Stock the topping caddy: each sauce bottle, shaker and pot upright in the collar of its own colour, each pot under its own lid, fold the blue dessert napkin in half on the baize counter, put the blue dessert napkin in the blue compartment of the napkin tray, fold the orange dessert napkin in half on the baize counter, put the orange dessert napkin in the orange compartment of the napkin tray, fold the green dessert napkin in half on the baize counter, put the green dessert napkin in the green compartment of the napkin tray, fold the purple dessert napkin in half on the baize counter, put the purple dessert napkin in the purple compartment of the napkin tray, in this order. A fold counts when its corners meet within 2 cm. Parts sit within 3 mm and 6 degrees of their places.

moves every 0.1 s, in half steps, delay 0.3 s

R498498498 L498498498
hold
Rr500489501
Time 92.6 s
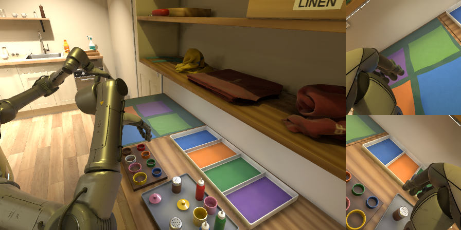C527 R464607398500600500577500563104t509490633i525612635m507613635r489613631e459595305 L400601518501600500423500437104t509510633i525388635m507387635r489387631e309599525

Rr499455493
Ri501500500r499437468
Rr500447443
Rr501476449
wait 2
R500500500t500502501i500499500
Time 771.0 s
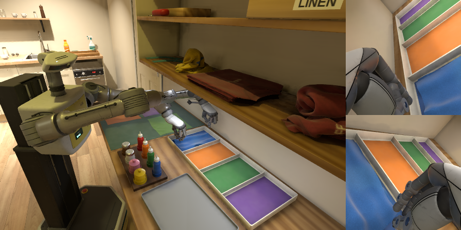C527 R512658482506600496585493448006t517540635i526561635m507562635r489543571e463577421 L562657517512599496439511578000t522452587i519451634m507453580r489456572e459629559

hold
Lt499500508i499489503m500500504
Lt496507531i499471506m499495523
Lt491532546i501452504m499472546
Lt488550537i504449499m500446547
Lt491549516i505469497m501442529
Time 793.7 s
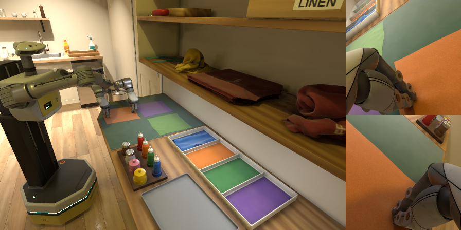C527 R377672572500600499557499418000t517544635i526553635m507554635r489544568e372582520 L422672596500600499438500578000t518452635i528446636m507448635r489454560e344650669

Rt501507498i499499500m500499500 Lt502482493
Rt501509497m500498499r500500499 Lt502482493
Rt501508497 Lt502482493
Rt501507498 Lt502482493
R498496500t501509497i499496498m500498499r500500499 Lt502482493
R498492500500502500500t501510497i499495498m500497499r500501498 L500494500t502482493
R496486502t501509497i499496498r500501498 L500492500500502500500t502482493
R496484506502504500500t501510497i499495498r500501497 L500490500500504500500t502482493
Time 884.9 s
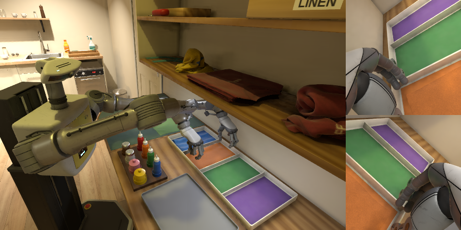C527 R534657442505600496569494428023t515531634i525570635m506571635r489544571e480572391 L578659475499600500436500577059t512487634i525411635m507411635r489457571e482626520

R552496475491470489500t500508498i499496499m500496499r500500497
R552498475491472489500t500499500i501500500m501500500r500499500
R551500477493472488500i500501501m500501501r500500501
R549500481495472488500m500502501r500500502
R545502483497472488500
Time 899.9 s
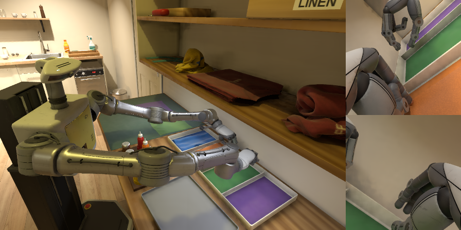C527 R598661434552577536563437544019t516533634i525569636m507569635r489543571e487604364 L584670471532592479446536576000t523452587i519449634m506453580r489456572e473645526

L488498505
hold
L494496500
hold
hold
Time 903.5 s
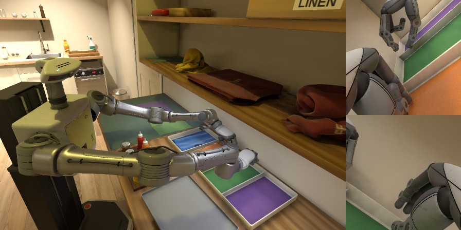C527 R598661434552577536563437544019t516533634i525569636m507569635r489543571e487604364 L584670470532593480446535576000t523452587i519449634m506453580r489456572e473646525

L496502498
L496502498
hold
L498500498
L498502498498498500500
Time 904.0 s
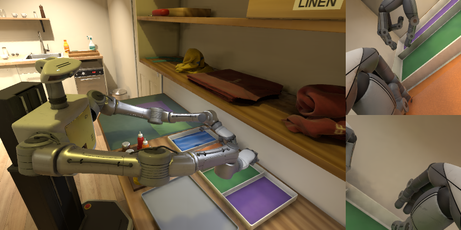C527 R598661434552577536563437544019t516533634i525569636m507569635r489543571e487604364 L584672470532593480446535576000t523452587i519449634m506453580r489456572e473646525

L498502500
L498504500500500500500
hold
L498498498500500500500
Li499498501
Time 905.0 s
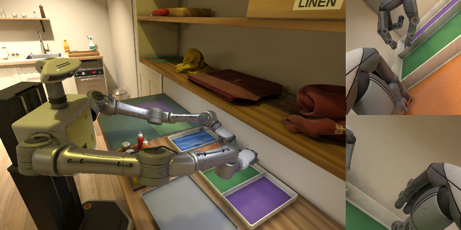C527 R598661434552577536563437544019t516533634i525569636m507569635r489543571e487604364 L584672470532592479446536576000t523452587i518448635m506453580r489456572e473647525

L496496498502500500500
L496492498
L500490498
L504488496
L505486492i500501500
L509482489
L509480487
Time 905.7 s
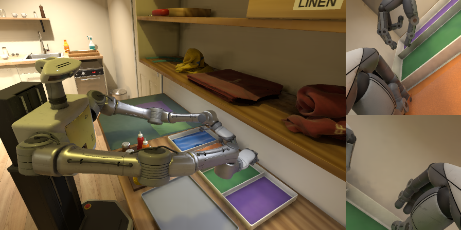C527 R598661434552577536563437544019t516533634i525569636m507569635r489543571e487604364 L584672470532593480446536576000t523452587i518447635m506453580r489456572e474646525

L509476487
L505476490
L501478492
L500484496
L498490498
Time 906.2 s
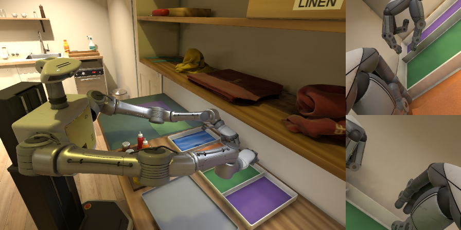C527 R598661434552577536563437544019t516533634i525569636m507569635r489543571e487604364 L587667467532593480446536576000t523452587i519449634m506453580r489456572e476642522

hold
L496496498
hold
hold
R490496499500506502500t500498500i500502499m500502500 L496496500
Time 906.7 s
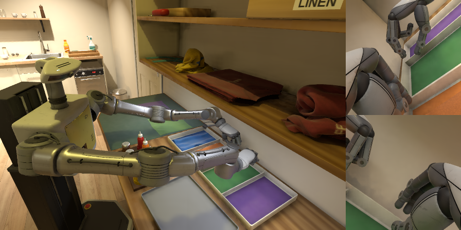C527 R598661434552577536563437544019t516533634i525569636m507569635r489543571e487604364 L588665466532592480446536576000t523452587i519449634m506453580r489456572e477641521

R482494499498512504500t499494500i500505499m500505500 L494494498
R474492498496518506500t499493500i500507500m500507500 L492490499
R466492496497522508500 L492488497
R462492494497526510500 L490486497
R460494495495528512500 L490486495
R459492493493528512500e497462510 L490486497
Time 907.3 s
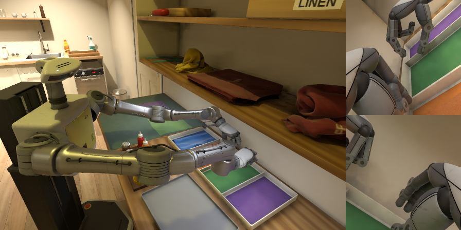C527 R595660434553580530569439539031t515527634i525574635m507575635r489543571e486598361 L587664466532593480446536576000t523452587i519449634m506453580r489456572e477641522

R458492495495528512500e497468512 L490486497
R458494495495528512500e499472518 L490486495
R458492499495530512500 L490488495
R456492501497530514500 L492490497502502502500
R456494505499528514500 L492494499504502506500
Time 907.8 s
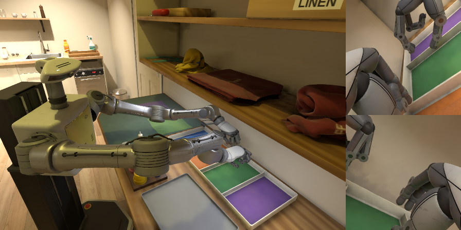C527 R585658431550585515583448521034t515526634i525576636m507576635r489543571e485589361 L585661465532592480446536576000t523452587i519449634m506453580r489456572e476641524

R458494505499528514500 L492494499505500508500
R458494505501528514500 L492494497505500510500
R456496507501528514500 L492496497505502510500
R456496509501528514500 L494494494505502508500
R457496511501530514500 L494494496505500508500
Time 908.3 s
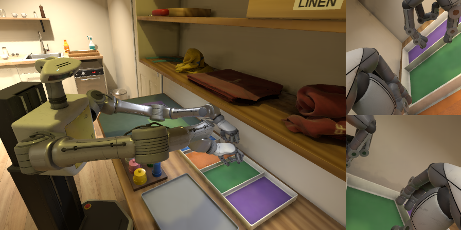C527 R574657431542591502591458499034t515526634i525576636m507576635r489543571e485583366 L583659465528594482445531577000t523452587i519449634m506453580r489456572e477639523

R458494509501530514500 L494494498505500508500
R458496509501528516500 L492496499507500510500
R458496509503528514500 L492496497507500510500
R458498509503530514500 L494496494505502508500
R458498509503530514500 L494496496505502508500
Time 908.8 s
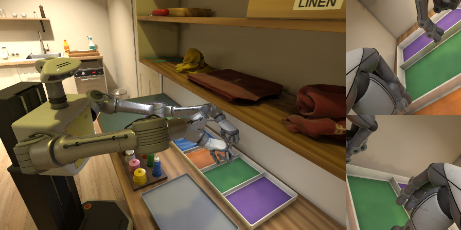C527 R563657433530595494592469475034t515526634i525576636m507576635r489543571e485580373 L582659465520597485443524579000t523452587i519449634m506453580r489456572e479635521

R461498511503530512500 L494496498505502508500
R461500513505530508500 L494496498504502506500
R461500513504530506500 L494498498502504506500
R461500513504530506500 L494498498502504506500
R461500513505530508500 L494496498504504506500
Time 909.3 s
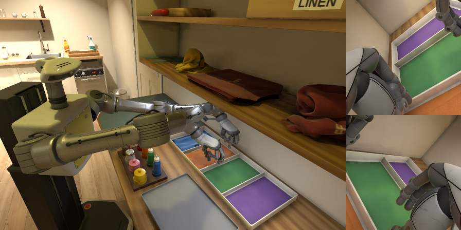C527 R552657435517598490585480451034t515526634i525576636m507576635r489543571e484581380 L581658465513599489443516580000t523452587i519449634m506453580r489456572e481631519

R461502515505530508500 L494496498504502506500
R463502512504530506500 L494498500504502506500
R463500512506530506500 L496496498502504504500
R465500510504528506500 L496496498502504504500
R471502510504522506500 L496496498502502504500
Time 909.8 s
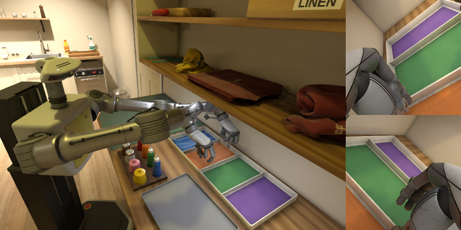C527 R542658439510599491569487429034t515526634i525576636m507576635r489543571e484583388 L579659465507599492444511582000t523452587i519449634m506453580r489456572e482628517

R478502505502516504500 L496498500502502504500
R484500503502510502500
R490498501
R496498498500502500500
R498498498
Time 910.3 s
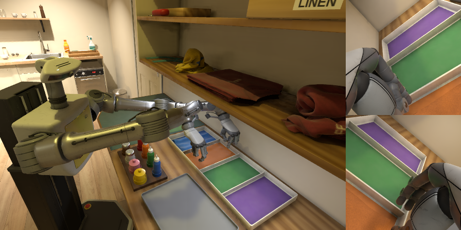C527 R534658442504600493554492416034t515526634i525576636m507576635r489543571e484585392 L579659465503600493446508584000t523452587i519449634m506453580r489456572e484626515

hold
hold
hold
hold
R500498496
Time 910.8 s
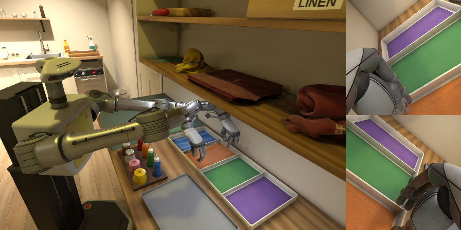C527 R534658442504600493552492415034t515526634i525576636m507576635r489543571e484585392 L579658465503600493446507584000t523452587i519449634m506453580r489456572e484626515

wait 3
Lt500500502i500496501m500500501
Lt498501518i499483504m500499512
Lt493518540i501460505m499489534
Lt488548544i505447501m499459550
Lt489552527i505459498m500444541
Lt493539506i506476496m501453519
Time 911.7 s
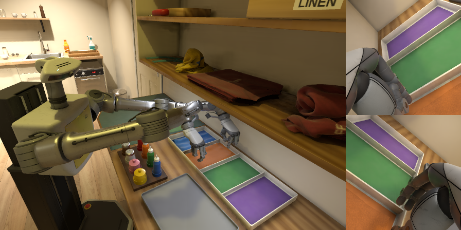C527 R534658442504600493552492415034t515526634i525576636m507576635r489543571e484585392 L579658465503600493446507584000t521452598i518441637m506453588r489456572e484626515

Lt497517498i503489497m501470503
Lt499507498
Li501497499m501493500
hold
Lt500501500 B499502500
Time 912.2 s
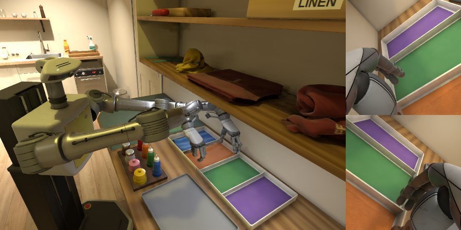C527 R534658442504600493552492415034t515526634i525576636m507576635r489543571e484585392 L579658465503600493446507584101t509508633i525390636m506391635r489456572e484626515

B496507500
B491514500
R496496502500500500500 B486522500
B482529500
B478536500
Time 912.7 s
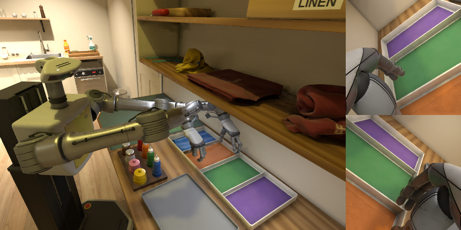C527 R533658443504600494552493415034t515526634i525576636m507576635r489543571e482585395 L578659467503600494446507584104t509511633i526389635m507387635r489456572e482626518

B474542500
B470548499
R496498500 B467552499
B465556500
B463559500
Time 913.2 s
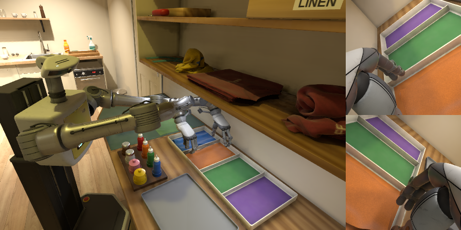C527 R522658461504600494552493415034t515526634i525576636m507576635r489543571e470585414 L567659485503600493446507584104t509510633i526389635m507387635r489456572e470626537

B462561500
B462562500
B462562500
B462561500
B463558500
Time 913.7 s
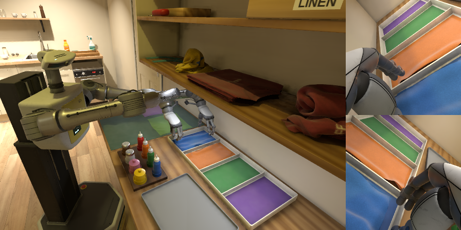C527 R503658492504600494552492415034t515526634i525576636m507576635r489543571e451585445 L549658515503600493447507584104t509510633i526389635m507387635r489456572e451626568

B465555500
L498498496502500500500 B468551500
B471546500
B475540500
B479534500
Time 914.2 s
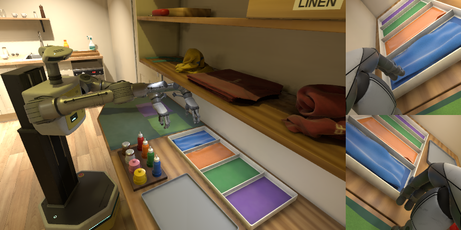C527 R485658523504600493552492415034t515526634i525576636m507576635r489543571e433585475 L530658546503600493447508584104t509510633i526389635m507387635r489456572e433626598

B483528500
B487520500
B492512500
hold
hold
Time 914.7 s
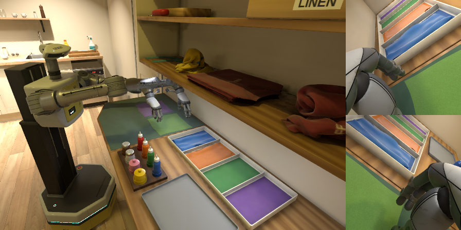C527 R474658542504600493552492415034t515526634i525576636m507576635r489543571e423585492 L519658565503600494447507584104t509510633i526389635m507387635r489456572e423626615

hold
hold
hold
hold
hold
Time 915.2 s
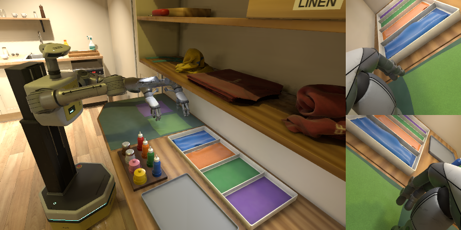C527 R473658543504600494552493415034t515526634i525576636m507576635r489543571e422585493 L518659566503600494447507584104t509510633i526389635m507387635r489456572e423626616

hold
R498502498t500499500i500501500 L496502498t501495501i500501500m500502500
R496506498502500500500 L494506498502500500500t501492501i500504500m500505500
R496510498502500502500 L494512498502500502500t502489501i500506500m500509500
R496514496504500502500 L494514498502500502500t502489500i500505499m500510500
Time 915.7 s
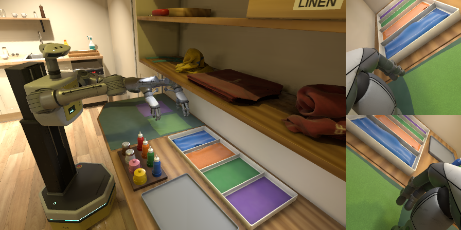C527 R473658543504600494552493415034t515526634i525576636m507576635r489543571e422585493 L518659567503600494447507584104t509510633i526389635m507387635r489456572e422626616

R496516498504500502500 L494518498504500502500t502490500m500511500
R498518498504500502500 L494518498504500502500t502490500i500505499m500511500
R498518498504500504500 L494518498504500504500t502490500i500507499m500511500
R498520496 L496520498t502489500i500510500m500511500
R498520496504500502500 L496520496504500502500t502490500i500510500m500511500
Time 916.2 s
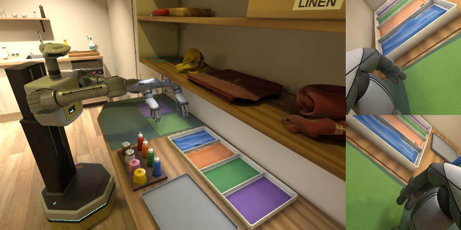C527 R472662543502600496552495415035t514525634i525577636m507576635r489543571e423588492 L517663567502600496447504584077t511494634i525399636m507401635r489456572e422628616

R498520498504500502500 L496520498t501491500i500511500m500511500
R498518498 L496518500t501493500i500511500m500505500
R496518498 L496518500t500498500i500511500m500505500
R498516498 L496514498502500500500t500498500i500505500m500504500
R498514498 L496512498t500501500i500501500m500501500
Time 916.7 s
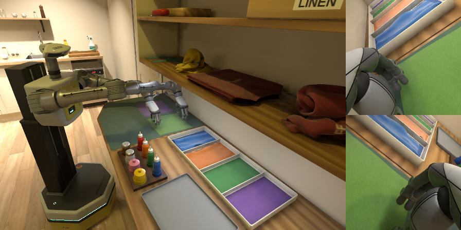C527 R472668543500600499552499415035t514525634i525577636m507576635r489543571e424591491 L517668567500600499446501584046t514479634i525415635m507419635r489456572e422630614

R498510498 L496506498t500492499i500503499m500504499r500500498
R496506498 L496504498t500499500i500502500m500501500r500500499
L496500498t500497500i500502500m500502500
Lt500502500m500499500r500500501
Lt500501500
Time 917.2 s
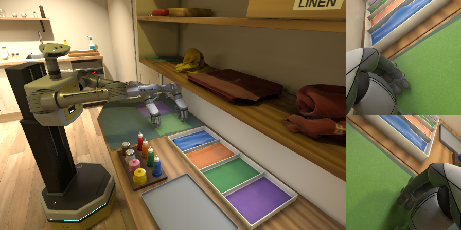C527 R472672543500600499552499415035t514525634i525577636m507576635r489543571e424593492 L517672567500600500446500584034t515474634i525423635m507423635r489456571e422631614

Li500499500
hold
R498502498 L498500498
R498504498 L498504498
R498506498 L496506498
R498504498 L496506498
R498506498m500501500 L496508498i501500500
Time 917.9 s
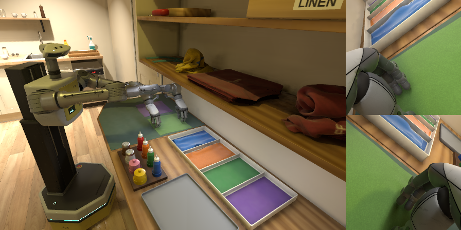C527 R472673543500600499552499415035t514525634i525577636m507576635r489543571e424594492 L517673567500600500446500584035t514475634i525423635m507423635r489456571e422631614

hold
R498508498t500500501i501500500 Lm500500501
Rm500501501
L496508498500500502500i501500501
Lt500501501
Rt500499500
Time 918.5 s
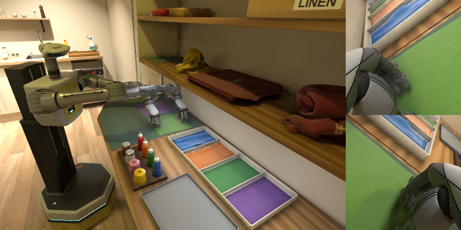C527 R472673543500600499552499415035t514525634i526577635m507577635r489543571e424594492 L517673567500600499446501584035t514475634i526424635m507423635r489456571e422632613

hold
Rt500502500i500498500m500499500 Lt500498500i500503500m500502500
R498506498t501506500i500495500m500495500 L496508498t501495500i500506500m500506500
Rt501509500i500492500m500492500 Lt501494500i500506500m500509500
Rt501505500i500495500m500496500 L496508500t501494500i500507500m500506500
Rt502516496i499494498m500494498r500500499 Lt501495500i500502500m500506500
R500506496t503530490i498488496m500489495r500500497 Lt501495500i500501499
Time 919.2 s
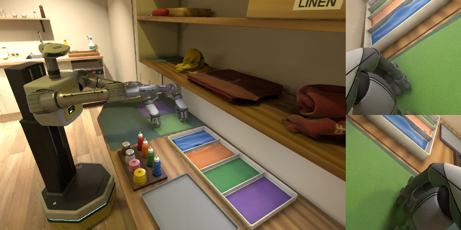C527 R472673543500600499552500415031t514526635i526574635m507574635r489543571e424594492 L517673567500600499446501584030t515473635i526426636m507427636r489456571e422631613

R500504496t504538485i497484494m499485493 L496508500t500494498i499508498m500503498
Rt502525489i498488496m499489495r500500497 Lt502481494i498515496m499509496r500500497
R498502498t501518492i498489497m499491497r500500497 L496506498t503471488i498519494m499513493
R498504498t501518492r500500497 Lt503473489i498516495m499512495r500500497
Rt501518492r500500497 Lt501485493r500500497
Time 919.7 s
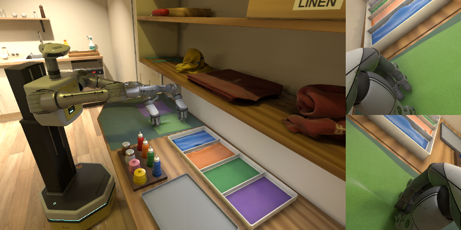C527 R472673543500600499552500415000t519548629i524563633m506562631r489543568e424595492 L517673567500600499446501584017t516466634i525430635m507435634r489456571e422631613

Rt501516494m500491497r500501497 Lt499494498i499506499m500502500r500500497
Rt500511496i500491498m500494498r500501497 Lt499498500i499505499m500499501r500500497
Rt500507498i500493499m500495499r500501497 Lt498502502i500504500m501498503r500500497
Rt499503499i500495499m501497499 Lt498504502i500502500m501497503r500499497
Rt499500501i500497500m501498500r500501498 Lt498505502i500501500r500499497
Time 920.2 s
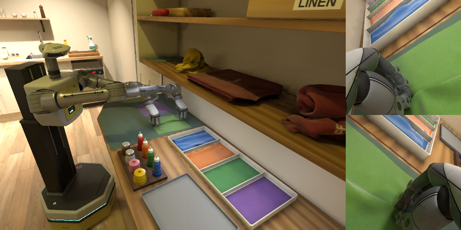C527 R472673543500600499552499415000t518548630i524563634m506562633r489544564e424594492 L516673567500600499446501584000t519448629i525440634m506446630r489456566e422631613

Rt499498501i500498500m501500500r500502499 Lt498505502
Rt499497501i500499500r500501500 Lt498505502m500498501r500499500
Rt499497501m500501501r500500502 Lt499505502i500499501m500498501r500500502
Rt499497501i501501500r500499504 Li501498501m500498501r500500503
Rt499497501i501501501m500501501r500499504 L496502500t499504501m500498501r500501504
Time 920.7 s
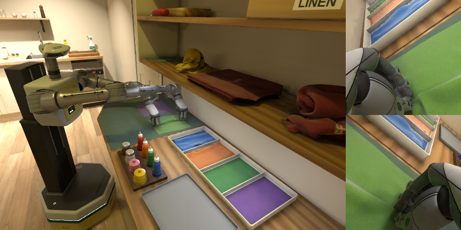C527 R472673543500600499552499415000t518545632i525561635m507561634r489546560e424594492 L517673567500600499446501584000t518455632i525441634m507443633r489455562e422631613

Rm500502501r500499504 Lt499504501
Rt499496501r500499503 Lr500501503
Rr500499503 Lt499503501i500498501
Rt499498501 Lr500500502
Rt500504499i500499499m500499499 Lt500497499i500501500m500501499
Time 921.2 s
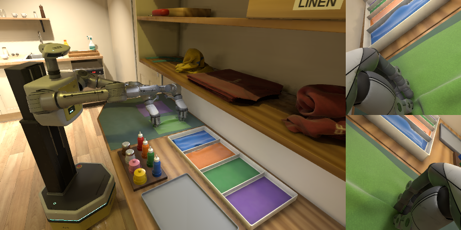C527 R472673543500600499552499415003t517542633i525561635m507562634r489545566e424594492 L516673567500600499446501584000t517458633i525441634m507441634r489456566e422631613

Rt501509497i499496498m500496498r500500498 Lt500491497i499503499m500504498r500499498
Rt501514495i499494498m499494497r500500497 Lt501487495i499506498m500506497r500500497
Rt501512496 Lt500490496r500500497
Rt501511496r500501497 Lt500492497r500500497
R498504500t501511496r500501497 Lt500493497r500499497
